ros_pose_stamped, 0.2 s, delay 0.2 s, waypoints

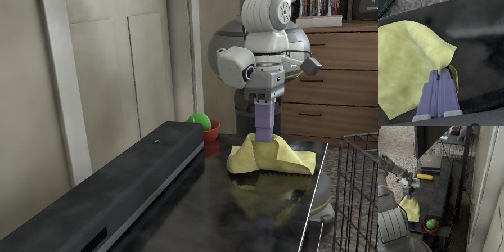R 533 -300 92, 9 -7 -99, 66 -75 11, 3. Camera 1128 -666 351, -89 32 -32, 36 93 -6
pose: {position: {x: 0.5332, y: -0.3002, z: 0.0924}, orientation: {x: 0.934, y: 0.354, z: 0.030, w: 0.047}}
gripper: {position: 0.0027}

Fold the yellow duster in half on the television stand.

pose: {position: {x: 0.5011, y: -0.2726, z: 0.1057}, orientation: {x: 0.968, y: 0.222, z: 0.070, w: 0.091}}
gripper: {position: 0.0025}
